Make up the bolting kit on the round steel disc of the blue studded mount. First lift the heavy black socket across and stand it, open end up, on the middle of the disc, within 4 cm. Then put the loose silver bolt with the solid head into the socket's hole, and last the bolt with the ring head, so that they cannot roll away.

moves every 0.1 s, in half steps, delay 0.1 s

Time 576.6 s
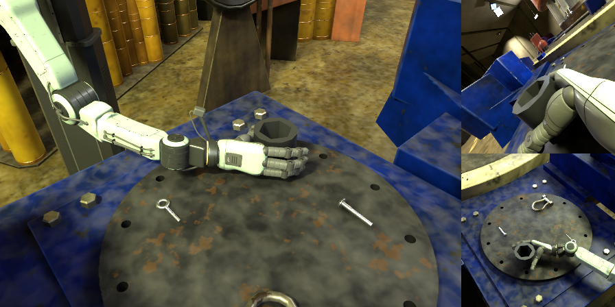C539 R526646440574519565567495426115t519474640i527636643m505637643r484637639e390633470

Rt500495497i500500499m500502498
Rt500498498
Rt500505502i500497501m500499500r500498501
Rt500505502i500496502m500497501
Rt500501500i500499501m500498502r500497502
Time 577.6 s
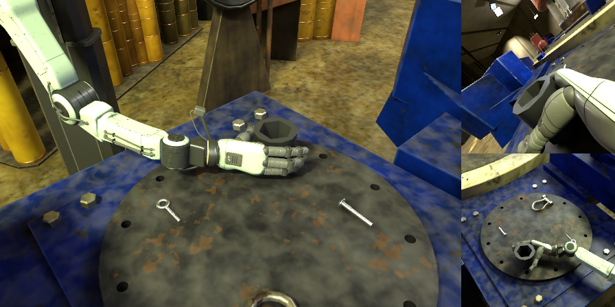C539 R526646440574519565566495425115t521477642i527636643m505630647r484625645e390633470

Rt499507504i497493504m501438479r500455492
Rt498510505i496491505m502432452r502429460
Rm503444446r502442441
Rt498510504i497494502m504448447r503448441
Rt497512505i497493503m505448442r505449432
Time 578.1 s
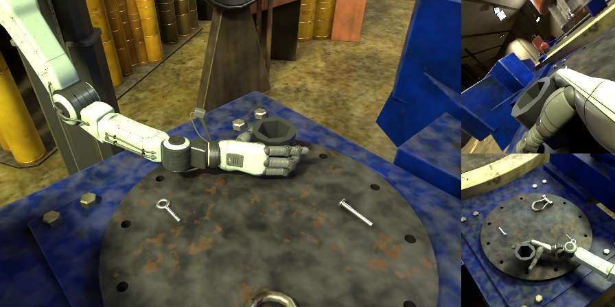C539 R526646439575517564566491425115t523476644i522632646m502604644r481601643e390632470

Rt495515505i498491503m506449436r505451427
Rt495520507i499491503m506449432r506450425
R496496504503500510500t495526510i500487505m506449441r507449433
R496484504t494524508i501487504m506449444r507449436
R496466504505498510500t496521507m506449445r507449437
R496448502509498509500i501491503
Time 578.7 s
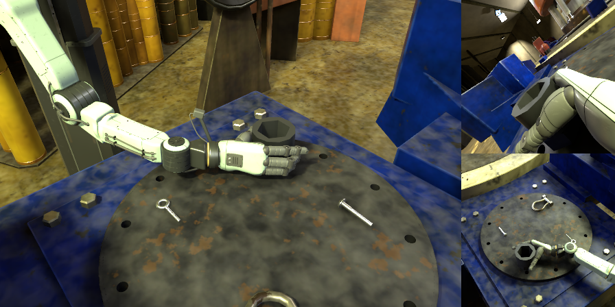C539 R526645440575517564566491425115t523476644i518627647m501604644r479600643e390633470

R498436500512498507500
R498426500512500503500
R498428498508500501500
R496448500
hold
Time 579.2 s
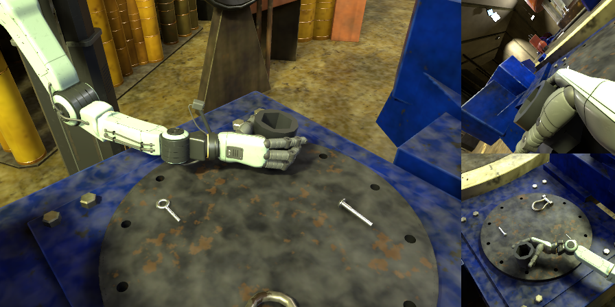C539 R527637440575510566566499425115t522476643i519619650m502601643r472597641e389633470

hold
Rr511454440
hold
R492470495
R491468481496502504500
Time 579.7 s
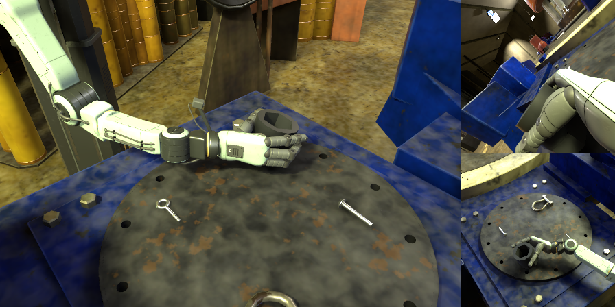C539 R527636440575510566566499425115t522474643i519618650m500600641r476594640e389633470

R489466461496504504500
R488462445494506504500
R485460431494508504500
R481458419494510502500
R480464414494510502500
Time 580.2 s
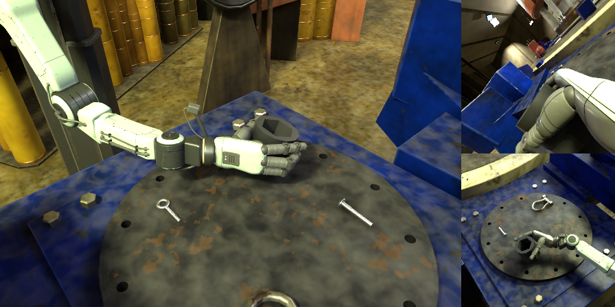C539 R525635428578510562562497422115t522474643i519618650m500600641r476594640e390632466

R482466415494510504500
R482468415494512504500
R482470415492512501500
R482472415492512503500
R482470415494512504500
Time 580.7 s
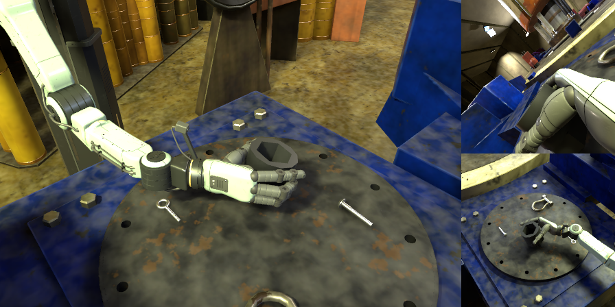C539 R521634403585510552553492415115t523474643i519618650m500600641r476594640e392627457

R484470415494510502500
R484472417494510502500
R486484435496510504500
R490504463
R497516490498502506500
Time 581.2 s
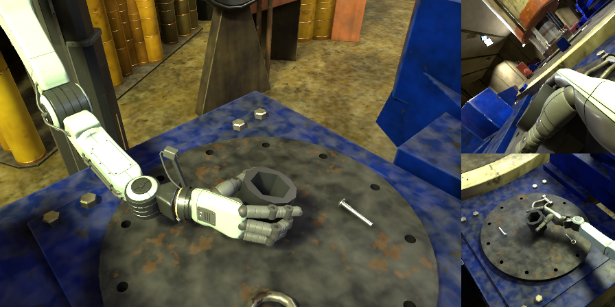C539 R517636378590510541542488410115t523474643i519618650m500600641r476594640e396618444

R502514504
R505514508
R507522509
R509528509
R511534509t489520507
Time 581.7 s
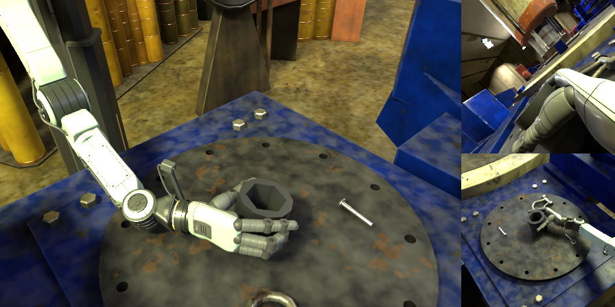C539 R516639377591509540541485410115t530474643i519618650m502600640r478593639e398615441

R511536509t487520507
R511536509t485522507i501500500
Ri501501500
hold
Rt483522507
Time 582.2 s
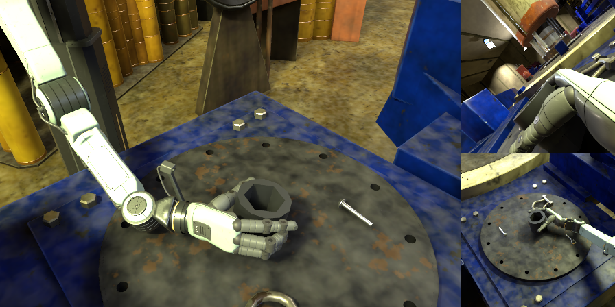C539 R515640377591510540541483410115t532472642i520619650m503600638r479593639e399614440

Rt484516505i501500500m505453452
Rt487510504i502508497m504460469r507456453
Rt488498498i503522489m502486491r505468474
Rt486488489i505528482m500528496r504509496
R513532511t488488488i505524483m500551493r501550492
Rt494490489i504512489m500544494r502553491
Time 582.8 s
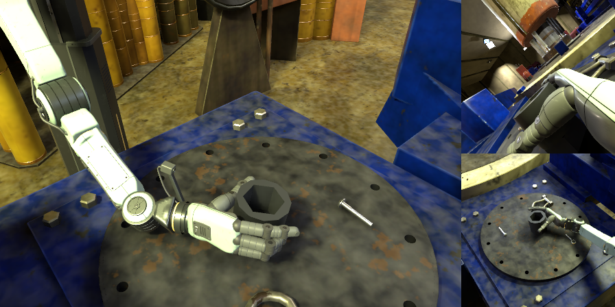C539 R516641377591510540541484410115t532466638i523640640m503605635r478597636e399614440

Rt499496493i502506493m503524494r503540490
R508518505t497498496i501503496m503512495r504515493
Rt494499497i500503497r503510494
Rt493500498
R502516504504498506500t492500498m500501499
